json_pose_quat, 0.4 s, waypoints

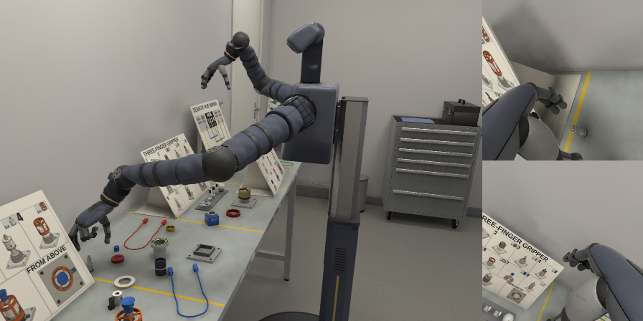R 475 -181 508, 0 0 -100, 100 0 0, 96, tips 15 -12 123, 21 106 124, 4 106 125, -13 107 122, -28 104 102. L 601 542 90, 0 0 -100, -71 -70 0, 67, tips 15 -6 125, 24 -88 126, 6 -88 126, -10 -41 66, -21 -39 60. Base. Camera -96 1400 632, 26 -93 -26, -96 -28 2
{"right": {"position": [0.475, -0.181, 0.508], "rotation": [0.000, -0.707, -0.707, 0.000], "gripper": 0.096, "thumb": [0.015, -0.012, 0.123], "index": [0.021, 0.106, 0.124], "middle": [0.004, 0.106, 0.125], "ring": [-0.013, 0.107, 0.122], "little": [-0.028, 0.104, 0.102]}, "left": {"position": [0.601, 0.542, 0.090], "rotation": [0.001, 0.923, -0.385, 0.000], "gripper": 0.067, "thumb": [0.015, -0.006, 0.125], "index": [0.024, -0.088, 0.126], "middle": [0.006, -0.088, 0.126], "ring": [-0.010, -0.041, 0.066], "little": [-0.021, -0.039, 0.060]}, "base": [0.000, 0.000, 0.000]}

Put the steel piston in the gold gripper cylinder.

{"right": {"position": [0.475, -0.182, 0.508]}, "left": {"position": [0.606, 0.556, 0.057], "gripper": 0.043, "thumb": [0.015, -0.016, 0.125], "index": [0.024, -0.075, 0.126], "middle": [0.006, -0.074, 0.126]}}
